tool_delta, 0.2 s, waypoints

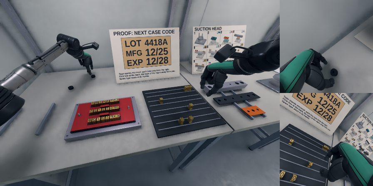R 254 247 299, 0 100 0, -5 0 100, 16, tips 15 25 124, 15 68 126, 7 44 74, -10 40 66, -21 39 60. L -307 326 578, 0 100 1, 18 1 -98, 30, tips 15 -16 125, 15 -79 126, 6 -44 74, -10 -40 66, -21 -39 59. Base. Camera 373, 1 67 74, 100 -1 0

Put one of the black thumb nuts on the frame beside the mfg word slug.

R500500500500500500499t500500500i500500500m500499500l499500499 L501498514500500497489t500496499i500507500m500500500r500500500l499500500 B500500500
